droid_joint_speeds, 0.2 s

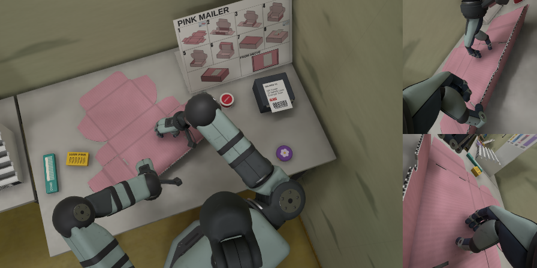R joints 117 -6 -19 105 -45 15 -44, 493 -158 815, 0 -1 -100, 71 71 -1, 34, tips 13 16 104, 18 63 105, 3 63 105, -10 63 102. L joints 115 1 56 119 51 27 4, 409 -20 862, -6 2 -100, -94 33 6, 8, tips 16 -11 93, 17 -26 70, 5 -36 62, -8 -34 56. Torso joints 714. Base. Camera 75 55 2143, 24 -22 -95, -66 -75 0

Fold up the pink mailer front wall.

[0.00, 0.00, 0.00, -0.01, 0.00, 0.00, 0.00, 0.56, 0.000, 0.000, 0.000, -0.005, 0.003, 0.001, 0.000, 0.000, 0.000, 0.000, 0.000, 0.000, 0.00, 0.06, -0.03, -0.10, -0.08, -0.06, -0.16, 0.93, 0.000, 0.000, 0.000, 0.000, 0.000, 0.000, 0.000, 0.000, 0.000, 0.000, 0.000, 0.000, 0.000, 0.000, 0.000, 0.00]
